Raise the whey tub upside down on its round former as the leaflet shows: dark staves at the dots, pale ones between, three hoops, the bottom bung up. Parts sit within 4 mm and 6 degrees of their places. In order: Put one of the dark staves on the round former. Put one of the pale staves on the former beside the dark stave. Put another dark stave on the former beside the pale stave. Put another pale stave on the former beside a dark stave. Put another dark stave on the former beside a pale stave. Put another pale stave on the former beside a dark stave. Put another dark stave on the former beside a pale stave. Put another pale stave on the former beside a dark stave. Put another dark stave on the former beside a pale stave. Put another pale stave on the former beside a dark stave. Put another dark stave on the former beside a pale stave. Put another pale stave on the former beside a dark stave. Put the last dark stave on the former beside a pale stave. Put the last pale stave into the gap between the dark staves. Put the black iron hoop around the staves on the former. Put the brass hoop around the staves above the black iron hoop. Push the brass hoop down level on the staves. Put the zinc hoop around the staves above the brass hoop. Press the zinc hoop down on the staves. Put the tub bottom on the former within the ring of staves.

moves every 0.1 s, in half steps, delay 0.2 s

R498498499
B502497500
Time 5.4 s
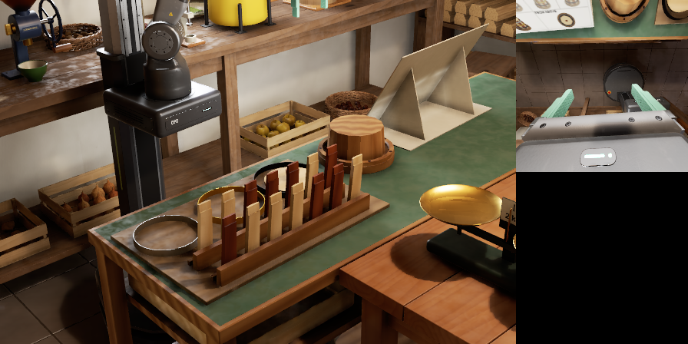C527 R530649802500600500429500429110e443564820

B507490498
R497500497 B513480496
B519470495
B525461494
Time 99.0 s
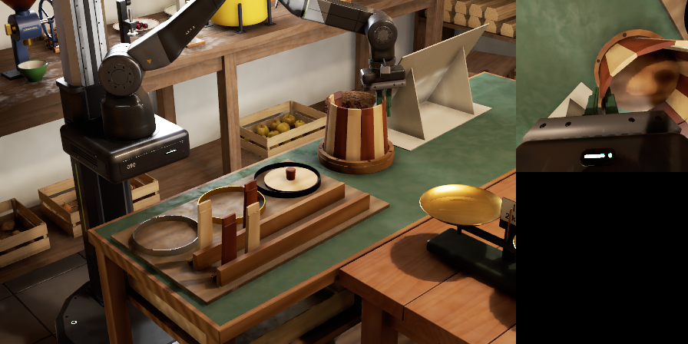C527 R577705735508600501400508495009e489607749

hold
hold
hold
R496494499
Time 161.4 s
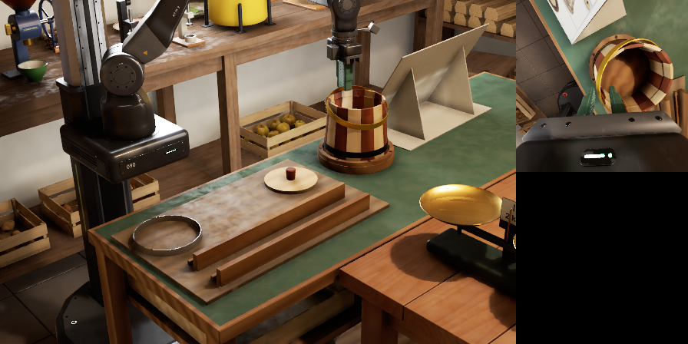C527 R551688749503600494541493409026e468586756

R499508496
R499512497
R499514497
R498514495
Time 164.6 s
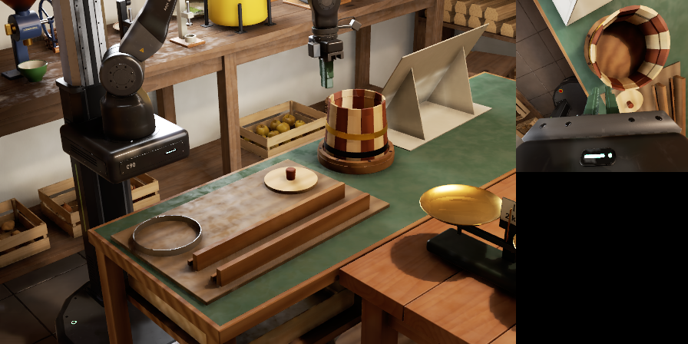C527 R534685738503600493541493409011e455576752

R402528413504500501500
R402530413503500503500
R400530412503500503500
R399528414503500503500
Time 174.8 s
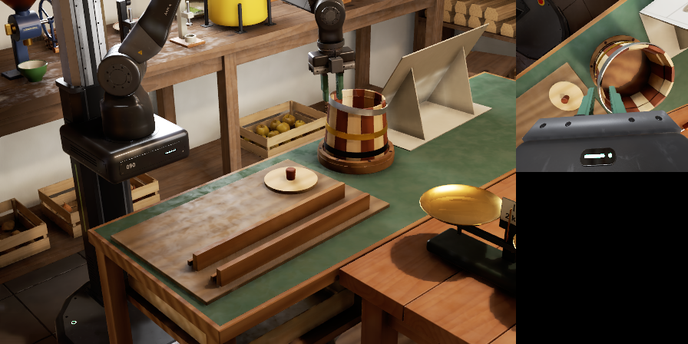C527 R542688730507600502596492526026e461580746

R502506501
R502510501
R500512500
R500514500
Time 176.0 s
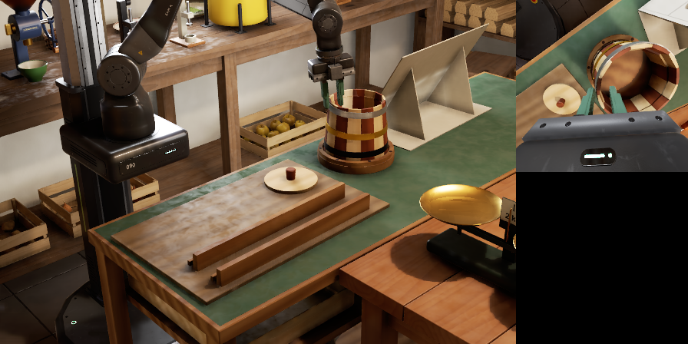C527 R542693729508600502596492526027e464582746

R492498499
hold
hold
hold
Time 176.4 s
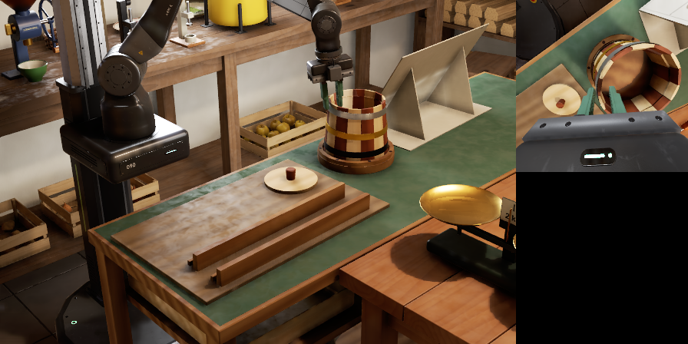C527 R541694729509600502596491526026e463581746

R496482499
R494468498500500500518
R488458491
R480460484
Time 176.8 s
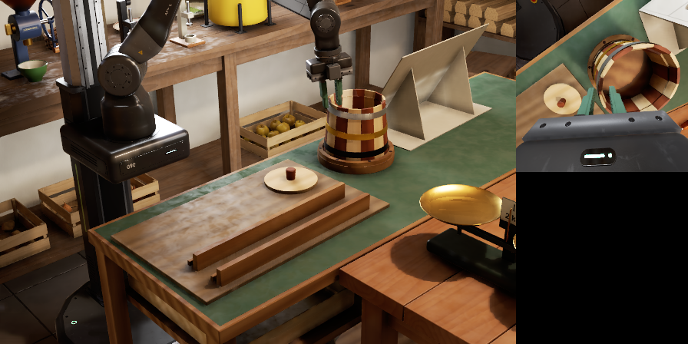C527 R541690729509600502596491526026e461580746

R467478467499500502500
R453502449
R440518431501500504500
R431528421500500506500
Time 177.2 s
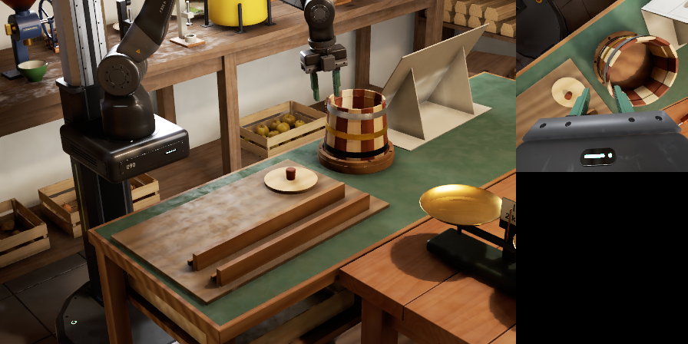C527 R535686722508600502596492526044e456577743

R430540419498500506500
R432550424498500506500
R441562436497500508500
R452574446
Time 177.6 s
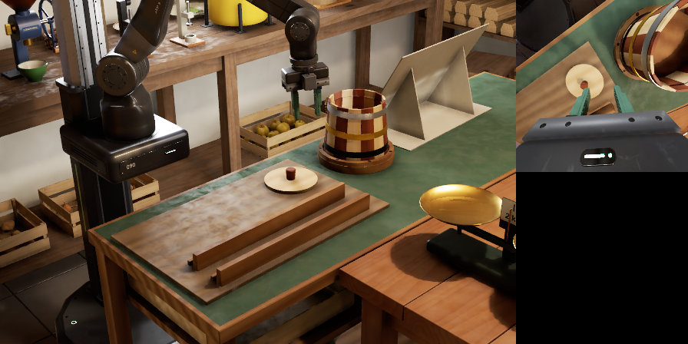C527 R521694705504600502596496526044e454576735

R465578462499500504500
R477576477499500504500
R487560489
R495540496
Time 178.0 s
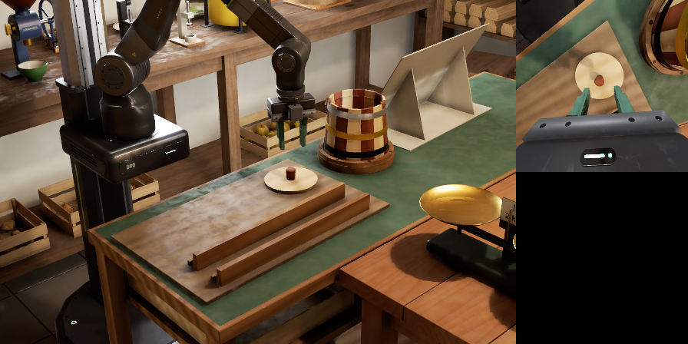C527 R513711696500600501596500526044e462582729

R496518501
hold
R497498501
hold
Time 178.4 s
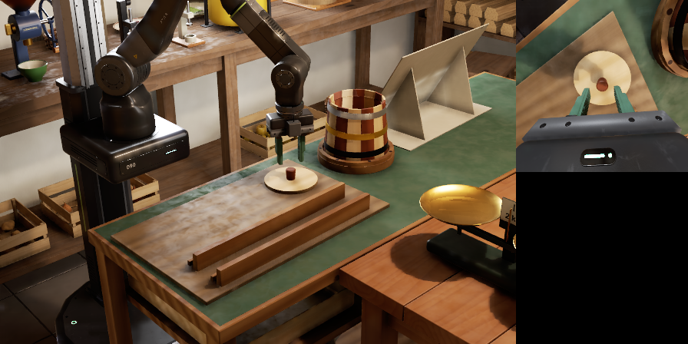C527 R512717696500600500596500526044e465585727

R498500499
R498510499
R497522501498500499500
R497536501
R497542501
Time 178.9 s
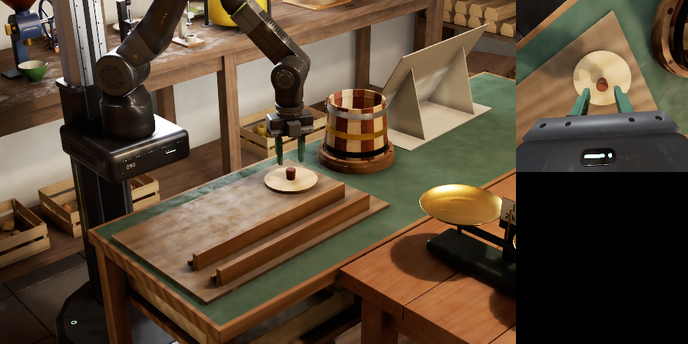C527 R513718696500600500596500526044e467586727

R498538499
R498528499500500500460
R497514501501500498460
R497504501501500498460
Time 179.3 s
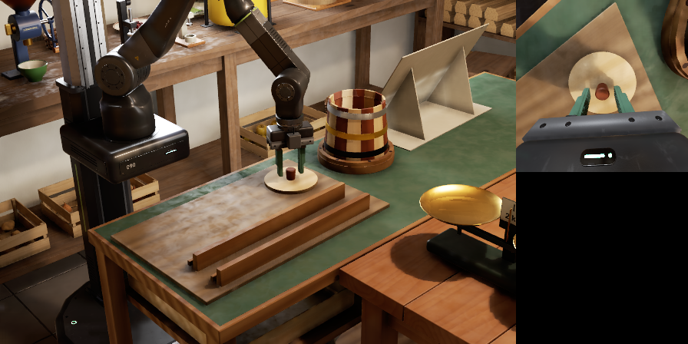C527 R512726696500600500596500526044e471590726

hold
R498498499500500500470
hold
R498494499
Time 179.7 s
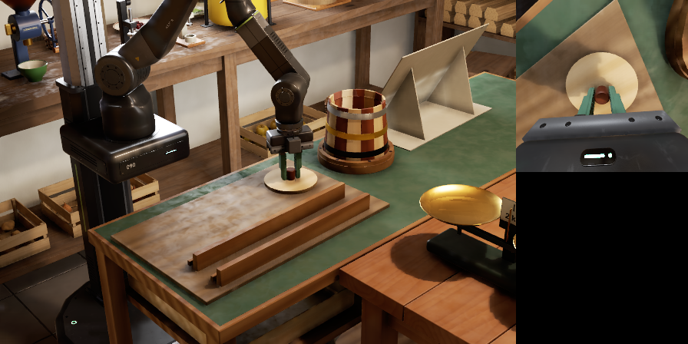C527 R512728696500600500596500526025e472591725

R497480501
R497460501
R497430501
R499402502
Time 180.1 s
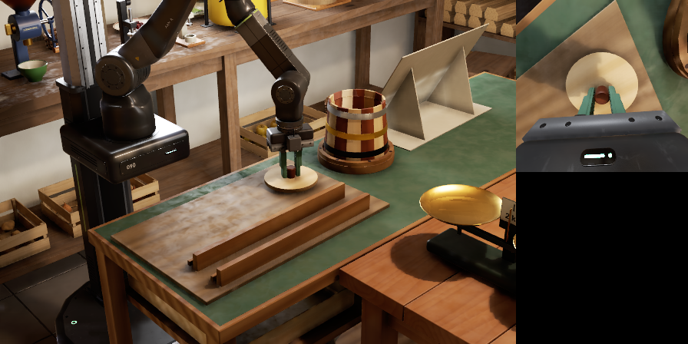C527 R512724696500600500596500526025e470589726

R502382505
R509372512
R522372521
R537382533
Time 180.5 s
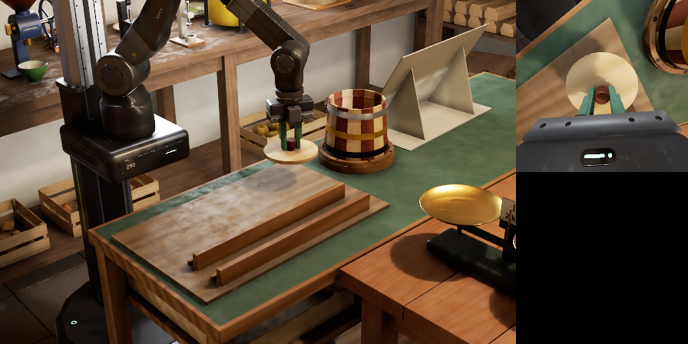C527 R514701697501600500596500526025e456578731

R555408548
R571434562
R585464571
R590486575
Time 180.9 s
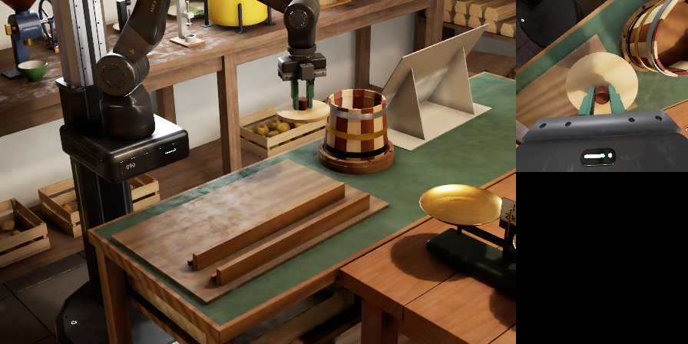C527 R523682705500600500596500527025e450574736

R590502575
R584510573
R578516567
R570518560
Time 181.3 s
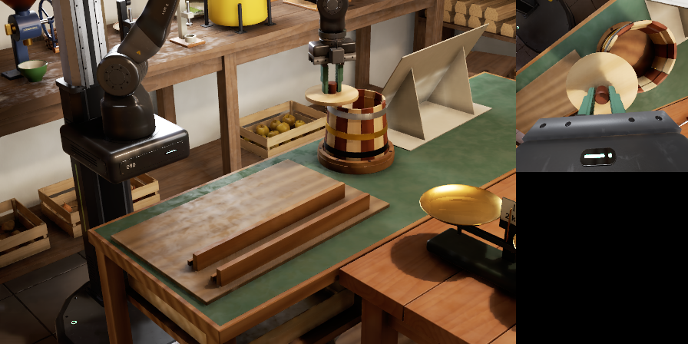C527 R545680723500600500596501527025e463582744

R553516547
R535510532
R516504514
hold
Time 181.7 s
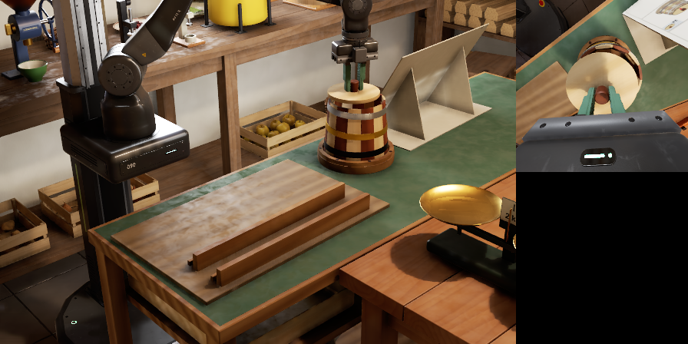C527 R557683733500600500596500527025e473589748

hold
hold
R496502499492500497500
R497508497487500495500
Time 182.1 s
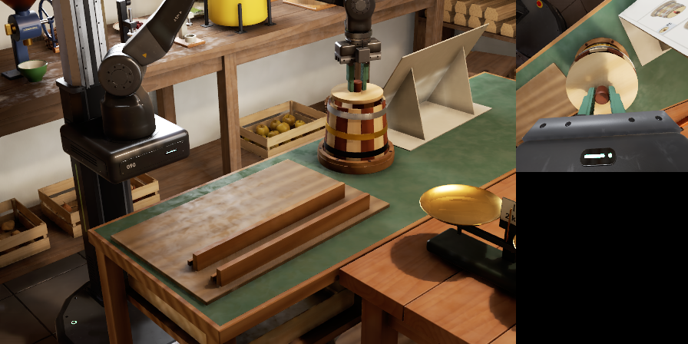C527 R558684734500600500596500526025e473589749

R498510499489500496500
R498508499494500498500
R497508501
R497506503502500501500
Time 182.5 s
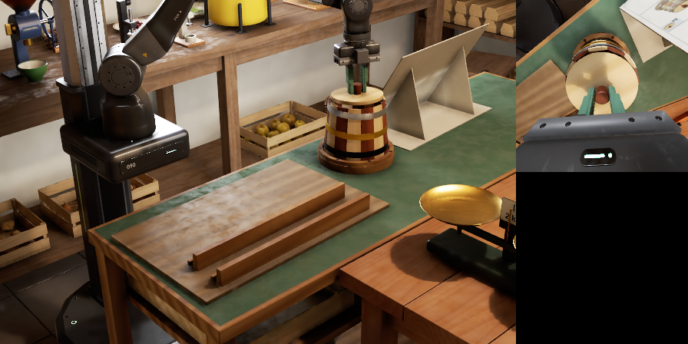C527 R558686734502600493596500526025e473589750

R497506503508500501500
R496508501512500502500
R496510499
R498512499504500501500
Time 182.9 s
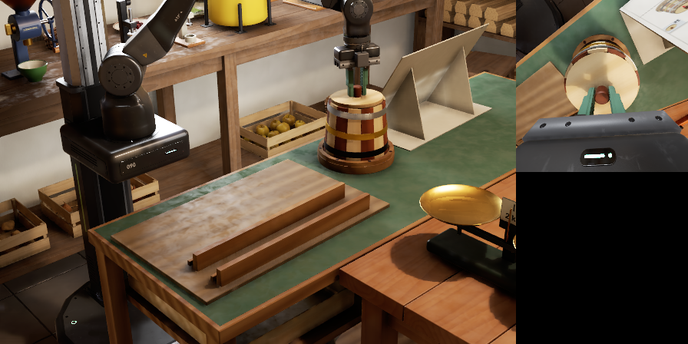C527 R558688734501600498596499527025e474590749

hold
hold
hold
hold
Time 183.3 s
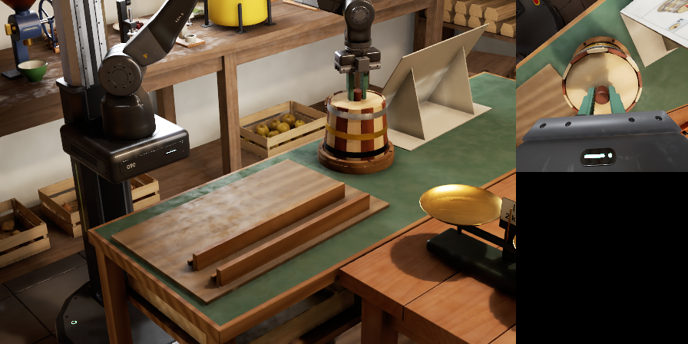C527 R558690734501600499596499527025e475591749

hold
R496502499
R496508499500500500525
hold
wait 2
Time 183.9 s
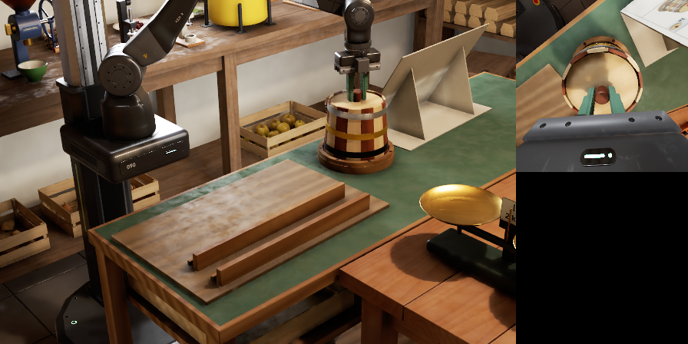C527 R558691734501600499596500527025e475591749

R497498501
hold
R497496501
R498482499
